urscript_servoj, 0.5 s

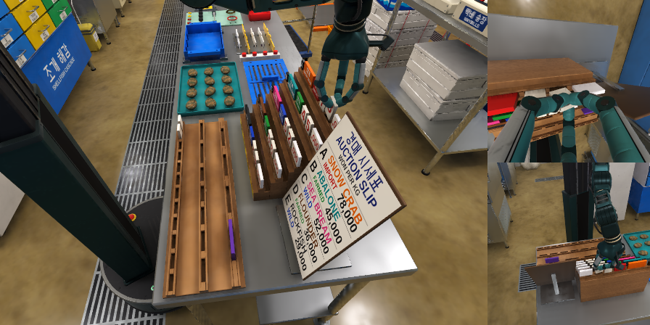R joints 36 51 46 19 -86 105, 541 -347 1050, -18 -28 -94, -76 -57 31, 3, tips 0 -6 150, 6 4 149, -13 8 152. Torso joints 843. Base. Camera 115 -682 1411, 31 58 -75, 87 -49 -3
servoj([0.6229, 0.8971, 0.8011, 0.3346, -1.4948, 1.8256])
rq_move(250)
set_thumb([0.000, -0.006, 0.150])
set_index([0.006, 0.004, 0.149])
set_middle([-0.013, 0.008, 0.152])
set_torso([0.843])
set_base([0.000, 0.000, 0.0000])

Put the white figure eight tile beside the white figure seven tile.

servoj([0.6108, 0.8767, 0.8015, 0.2880, -1.4489, 1.8270])
rq_move(246)
set_thumb([0.000, 0.007, 0.141])
set_index([-0.010, -0.006, 0.137])
set_middle([0.012, -0.006, 0.135])
set_base([0.000, 0.000, -0.0001])
